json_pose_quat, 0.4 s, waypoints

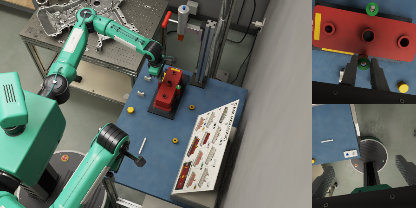R 501 -18 523, 0 0 -100, 0 -100 0, 110. L 444 582 152, 21 0 -98, 0 -100 0, 23. Base. Camera 747 -351 1672, -16 45 -88, 94 34 1
{"right": {"position": [0.501, -0.018, 0.523], "rotation": [0.001, 1.000, 0.000, -0.001], "gripper": 0.110}, "left": {"position": [0.444, 0.582, 0.152], "rotation": [0.001, 0.995, -0.002, 0.104], "gripper": 0.023}, "base": [0.000, 0.000, 0.000]}

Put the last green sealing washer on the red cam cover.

{"right": {"position": [0.501, -0.018, 0.524], "rotation": [0.001, 1.000, 0.000, 0.000]}, "left": {"position": [0.442, 0.582, 0.148], "gripper": 0.000}}
